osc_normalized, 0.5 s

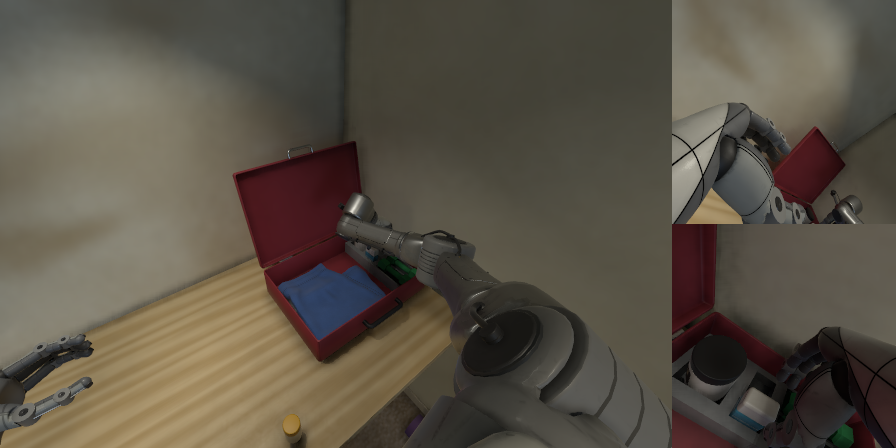R 633 -701 936, 2 -1 -100, -7 -100 1, 49, tips 13 19 134, 25 83 135, 7 84 136, -11 84 132. L 555 90 1169, -7 -100 0, -100 7 -3, 59, tips 12 -13 134, 25 -88 136, 7 -88 135, -11 -89 132. Base. Head -41 36. Camera 122 -59 1598, 61 -54 -58, -66 -75 0

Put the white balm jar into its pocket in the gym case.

[-0.054, 0.162, 0.196, 0.000, 0.044, 0.189, -0.23, -0.007, -0.021, 0.000, 0.000, 0.021, 0.000, 0.000, 0.022, 0.000, 0.000, 0.022, 0.000, 0.000, 0.000, 0.000, 0.000, 0.000, 0.000, -0.14, 0.000, 0.000, 0.000, 0.000, 0.000, 0.000, 0.000, 0.000, 0.000, 0.000, 0.000, 0.000, 0.000, 0.000, 0.000, 0.000, 0.000]
